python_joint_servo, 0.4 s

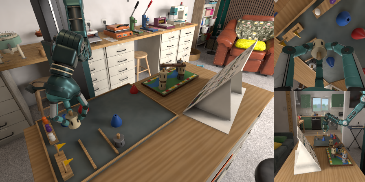R joints 41 30 89 -25 -85 -145, 432 -365 118, 1 -1 -100, -15 99 -1, 34, tips 0 -26 152, 22 13 153, -22 12 152. Torso joints 720. Base. Camera 829 -546 470, -47 68 -56, 83 56 -2
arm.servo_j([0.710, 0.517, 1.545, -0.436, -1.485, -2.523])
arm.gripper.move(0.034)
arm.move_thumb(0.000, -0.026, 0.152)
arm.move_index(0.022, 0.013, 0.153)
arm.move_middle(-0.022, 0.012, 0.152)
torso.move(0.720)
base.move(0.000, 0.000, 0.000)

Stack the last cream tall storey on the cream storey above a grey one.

arm.servo_j([0.477, 0.456, 1.847, -0.522, -1.739, -2.513])
arm.gripper.move(0.019)
arm.move_thumb(0.000, -0.015, 0.148)
arm.move_index(0.007, 0.004, 0.146)
arm.move_middle(-0.007, 0.004, 0.146)
